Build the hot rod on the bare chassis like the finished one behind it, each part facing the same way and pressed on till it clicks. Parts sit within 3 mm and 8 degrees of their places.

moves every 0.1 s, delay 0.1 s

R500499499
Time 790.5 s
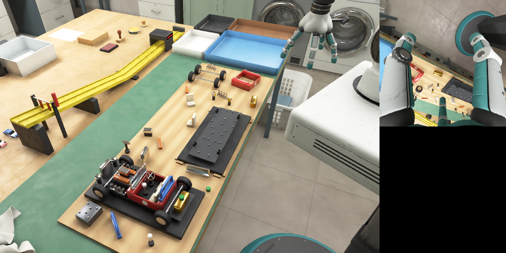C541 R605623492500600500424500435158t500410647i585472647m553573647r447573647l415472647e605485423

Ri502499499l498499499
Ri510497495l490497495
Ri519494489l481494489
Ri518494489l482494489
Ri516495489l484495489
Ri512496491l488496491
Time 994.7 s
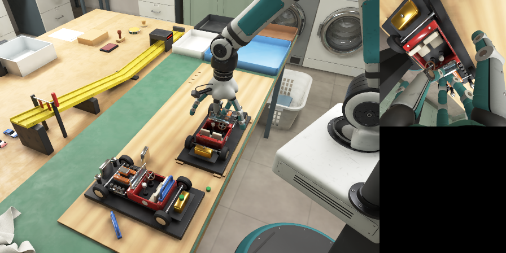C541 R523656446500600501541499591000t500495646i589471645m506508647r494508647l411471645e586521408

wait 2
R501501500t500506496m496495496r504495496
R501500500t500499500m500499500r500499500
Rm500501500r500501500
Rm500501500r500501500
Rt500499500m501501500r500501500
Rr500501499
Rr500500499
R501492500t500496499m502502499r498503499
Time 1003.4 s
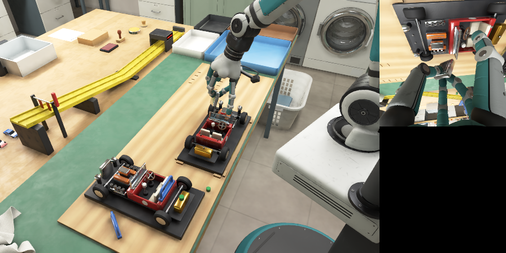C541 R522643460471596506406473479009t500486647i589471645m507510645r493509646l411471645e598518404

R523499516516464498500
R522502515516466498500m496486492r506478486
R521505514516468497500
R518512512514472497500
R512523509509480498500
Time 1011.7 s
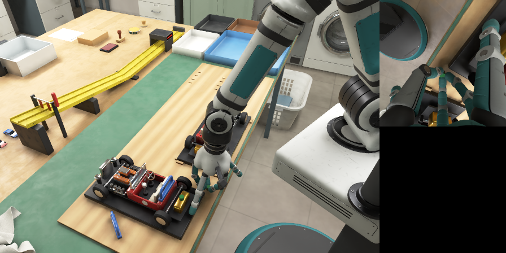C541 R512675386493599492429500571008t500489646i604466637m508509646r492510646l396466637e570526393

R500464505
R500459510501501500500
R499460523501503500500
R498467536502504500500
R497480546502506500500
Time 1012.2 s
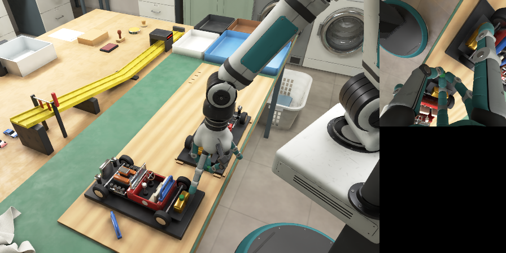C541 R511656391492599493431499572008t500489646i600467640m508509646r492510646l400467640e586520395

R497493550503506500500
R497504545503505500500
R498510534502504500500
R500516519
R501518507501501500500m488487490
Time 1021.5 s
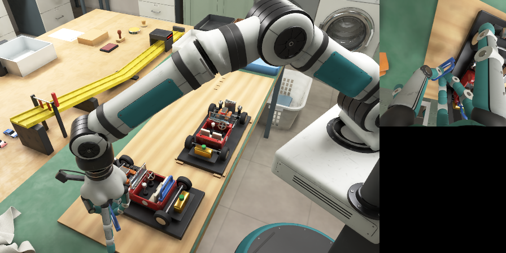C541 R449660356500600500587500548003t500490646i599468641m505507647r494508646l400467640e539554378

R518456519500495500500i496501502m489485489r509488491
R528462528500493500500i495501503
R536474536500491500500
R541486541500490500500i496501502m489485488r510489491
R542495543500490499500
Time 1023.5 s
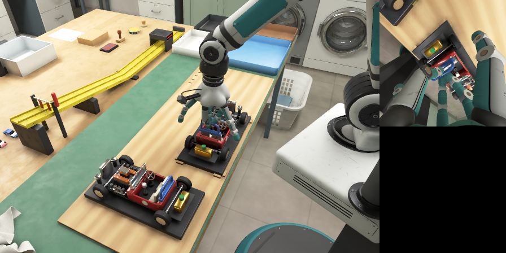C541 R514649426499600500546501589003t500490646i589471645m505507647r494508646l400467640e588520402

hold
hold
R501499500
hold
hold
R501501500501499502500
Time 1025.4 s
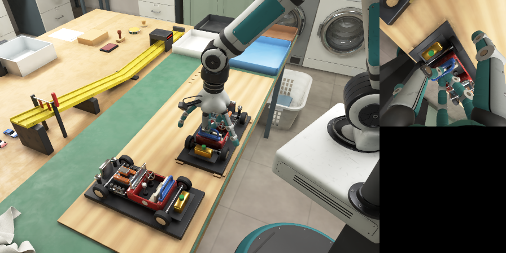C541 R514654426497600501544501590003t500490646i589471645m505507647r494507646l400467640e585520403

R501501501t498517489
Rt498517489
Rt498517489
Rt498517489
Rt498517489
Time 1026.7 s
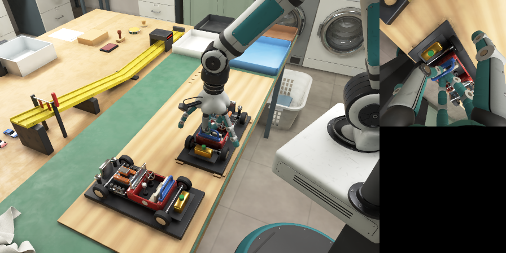C541 R514655427497600501544501590008t500487646i589471645m506509647r492509646l400467640e585521403

Ri513496493l491497493
Rt500499500i513496492
Ri512496492r500501500l494499495
Rt500501500i510497493r500501500l496499496
Ri508497493l495499495
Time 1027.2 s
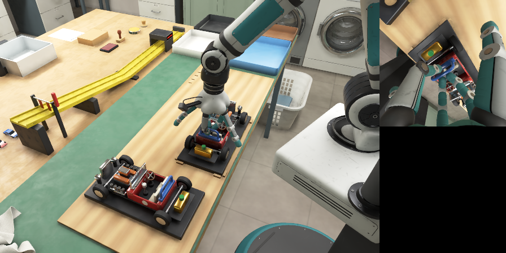C541 R514654427497600501544501590015t500484646i604466636m509513647r490512646l392465634e585520403

hold
hold
R501494500i504499496
R501488500i504499496
R501480500
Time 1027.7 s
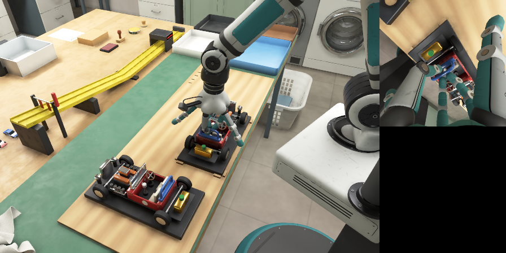C541 R514653427497600501544501590016t500484646i609464632m509513647r490513646l388464629e587520402

R501472500
R498461501
R494454503
R484456507
R473464511499500499500
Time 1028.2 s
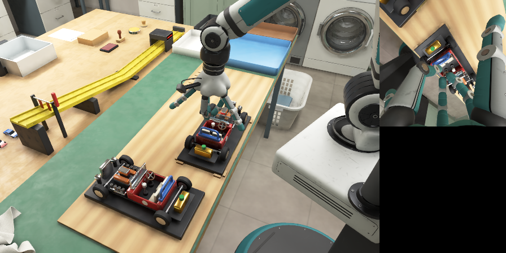C541 R512634427496600501544501590016t500484646i609464632m509513647r490513646l387464629e596518399

R463479513499500498500
R460493514500500498500
R466502513500500498500
R476505510
R488506505
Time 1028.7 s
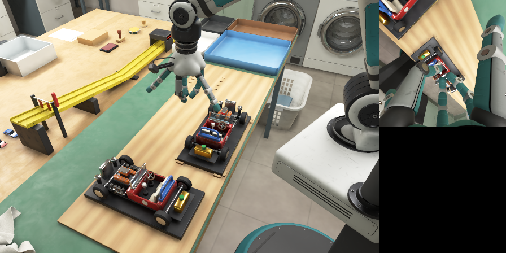C541 R493628434500600500544500590016t500484646i609464632m509513647r490513646l387464629e580522404

R496505502
R500503500
hold
hold
hold
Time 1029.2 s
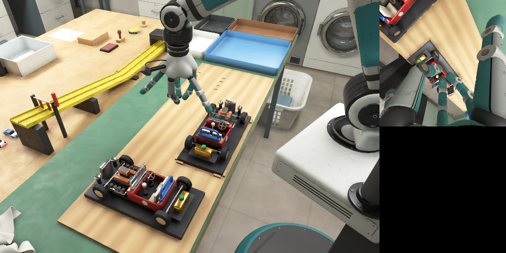C541 R490630435500600500544500590016t500484646i609464632m509513647r490513646l387464629e578523405

hold
hold
hold
hold
hold
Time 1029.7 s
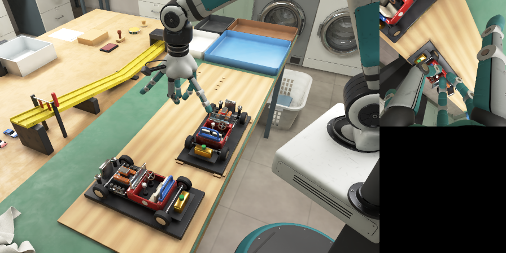C541 R490630435500600500544500590016t500484646i609464632m509513647r490513646l387464629e578523405

hold
hold
hold
hold
hold
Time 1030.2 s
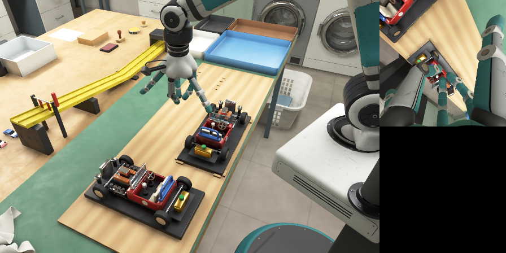C541 R490630435500600500544500590016t500484646i609464632m509513647r490513646l387464629e578523405

done
